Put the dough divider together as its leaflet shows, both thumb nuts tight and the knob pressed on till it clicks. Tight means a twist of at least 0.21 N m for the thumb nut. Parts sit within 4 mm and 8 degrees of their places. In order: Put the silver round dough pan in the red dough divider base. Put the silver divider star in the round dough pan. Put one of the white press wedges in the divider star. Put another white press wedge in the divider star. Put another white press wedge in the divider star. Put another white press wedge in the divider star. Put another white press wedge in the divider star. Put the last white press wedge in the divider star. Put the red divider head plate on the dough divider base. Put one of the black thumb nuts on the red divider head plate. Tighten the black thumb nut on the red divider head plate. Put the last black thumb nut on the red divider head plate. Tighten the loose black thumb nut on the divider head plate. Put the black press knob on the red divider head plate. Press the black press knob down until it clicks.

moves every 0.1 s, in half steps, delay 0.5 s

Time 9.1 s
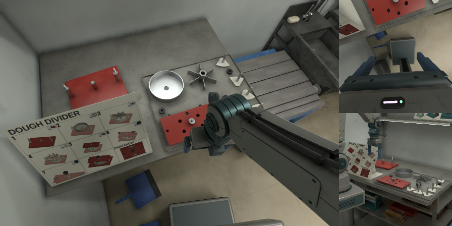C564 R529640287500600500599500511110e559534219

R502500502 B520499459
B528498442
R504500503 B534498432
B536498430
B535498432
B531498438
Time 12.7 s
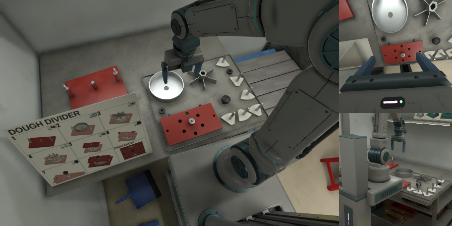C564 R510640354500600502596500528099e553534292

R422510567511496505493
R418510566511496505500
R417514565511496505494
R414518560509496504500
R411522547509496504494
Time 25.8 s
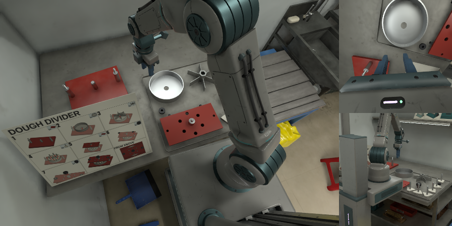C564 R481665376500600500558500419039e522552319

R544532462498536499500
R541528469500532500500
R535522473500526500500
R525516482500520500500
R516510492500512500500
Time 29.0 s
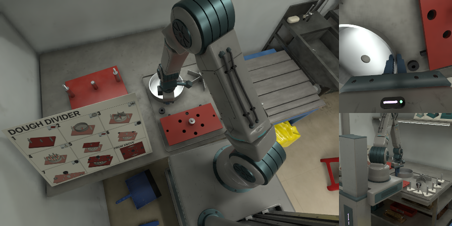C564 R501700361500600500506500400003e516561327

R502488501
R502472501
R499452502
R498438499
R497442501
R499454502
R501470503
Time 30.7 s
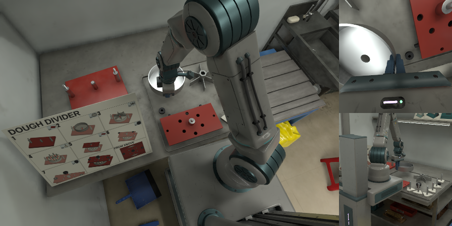C564 R501685361501600499506499400004e521552317

R464438556504478500500
R455432561504476502500
R450434562502474501500
R438440550502472501500
R423450535502468501500
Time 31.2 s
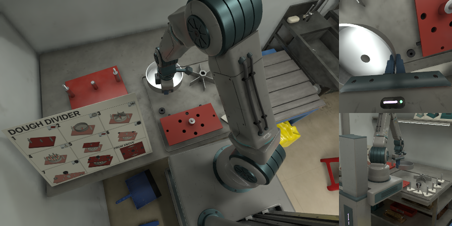C564 R498681365501600499511499401004e521551317

R408468512504468502500
R399482497504468502500
R397494483502468501500
R398500475502468501500
R401502472502470501500
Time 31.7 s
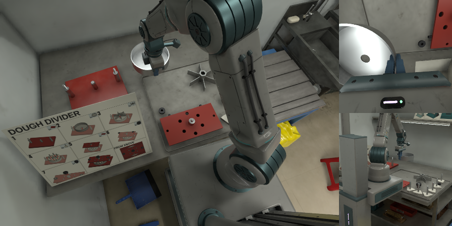C564 R485666378501600499534499406004e522552318

R403496473504470502500
R407494474504470502500
R409494475501470503500
R411500474501472503500
R419510477501474503500
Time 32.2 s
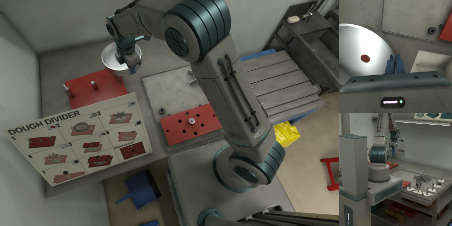C564 R460664376501600500559499419004e512558320

R438528478501480503500
R462542486501488503500
R485552494
R497552497
R499546497
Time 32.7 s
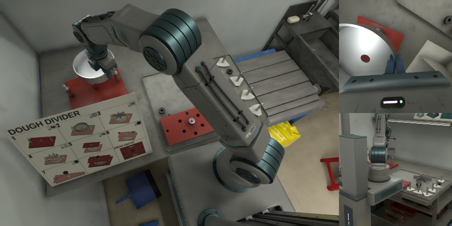C564 R437664369502600500578499437004e501567319

R498538499
R497526501
R497516501
R500506500
hold
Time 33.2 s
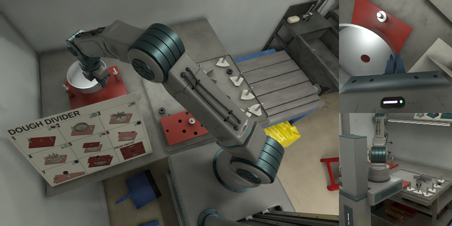C564 R430676366501600500582499443004e494576321

hold
hold
hold
R499500502
R497502503
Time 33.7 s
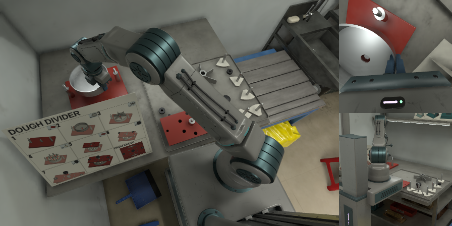C564 R429681366501600500582499443004e492580322

R497506503
R497508501
R499510502
R499510502
R500510500
R499508497
R498506499503500503500
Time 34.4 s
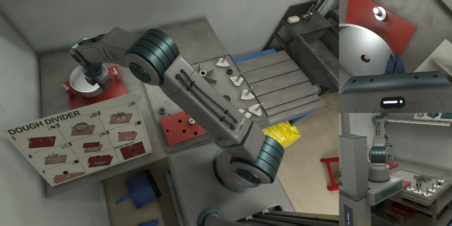C564 R429683367501600500582499443004e492581322

R497504501
R499502502
hold
hold
hold
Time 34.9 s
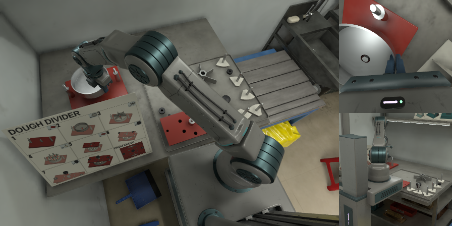C564 R429686367501600500582499443004e491583322

R499502502
R499506502
R499512502
R500516500
R500518500501500503500
R500520500
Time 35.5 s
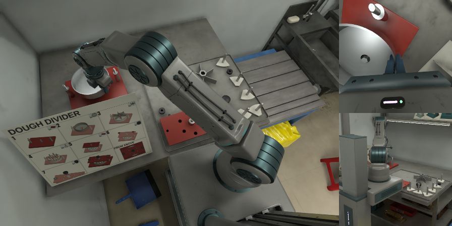C564 R429687367501600501582500443004e491583323

R500520500
R500520500
R499516502
R500512500
R500508500
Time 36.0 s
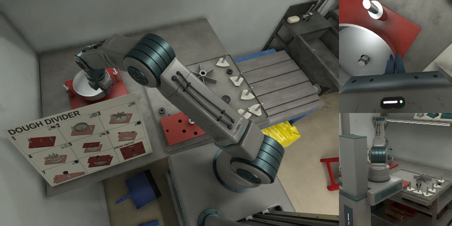C564 R429692367501600500582500443004e490585323

R500504500
hold
hold
R500504500500500500522
R500502500
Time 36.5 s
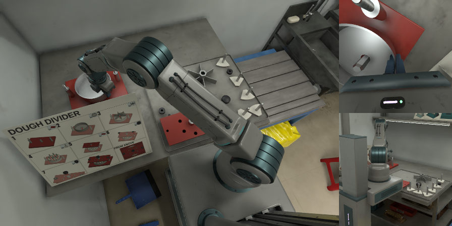C564 R429696367500600501583500443004e489588324

hold
hold
hold
hold
R500474500
R500446500
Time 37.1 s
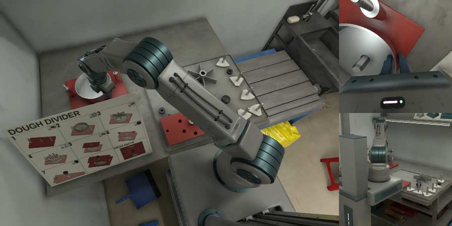C564 R429697367501600500583500444026e489588324

R501416498
R503404497
R505394498
R512396498500498500504
R533408505500494500500
R556428510498488499505
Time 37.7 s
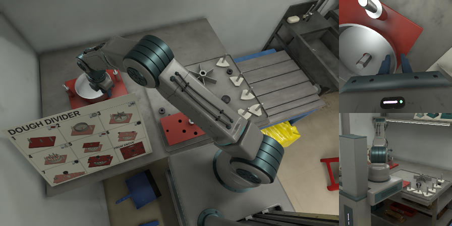C564 R429690367500600501582500443026e491583323

R581454519499484497500
R595474522501482498505
R600488524500480500500
R605492524500478500505e566458512
R607494525498478499500
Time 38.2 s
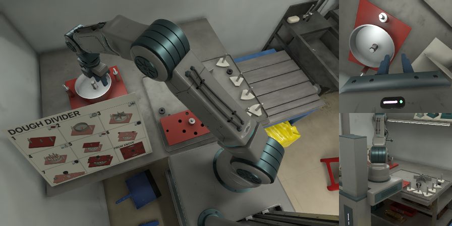C564 R431667367500600501583501445030e497571319

R604496522498480499505
R601498518500480500500
R600502514501480498504
R605500513501480498500
R609498515500480500503
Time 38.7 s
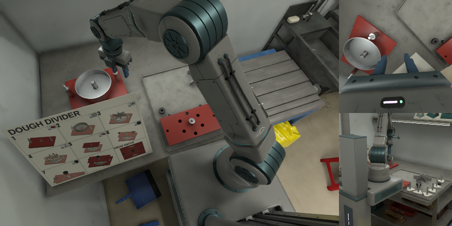C564 R457660372500600501592500461045e516556321

R611496514500480500500
R612498512498482499500
R609498513499482497500
R608500510501484498503
R607502508500484500500
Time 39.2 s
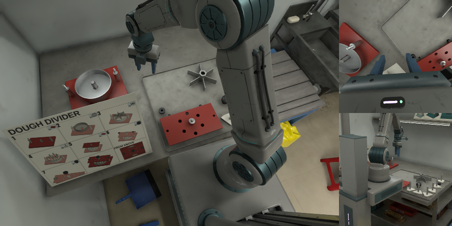C564 R481659376500600501597500477054e528550320

R609506504500484500500
R607508503500486500500
R603506502500486500500
R600504498500486500500
R600506498501486498500
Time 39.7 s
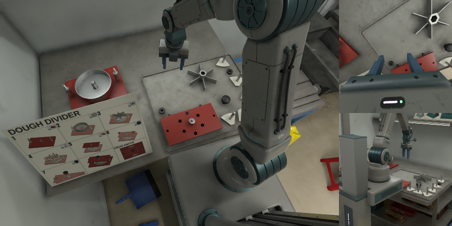C564 R512659379500600501600500494060e544544318

R602508499501488498500
R604510500498488499500
R605512498498486499500
R604514496500486500500
R603512497501486498500
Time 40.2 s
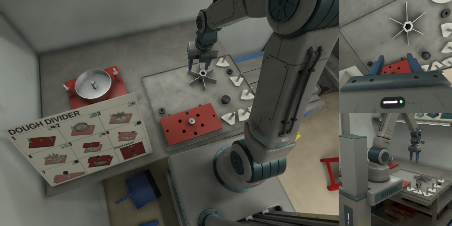C564 R538661379499600501600501508060e555541316

R604510500501486498500
R607508503500486500500
R605508503500488500500
R594504502500490500500
R578504500501490498500
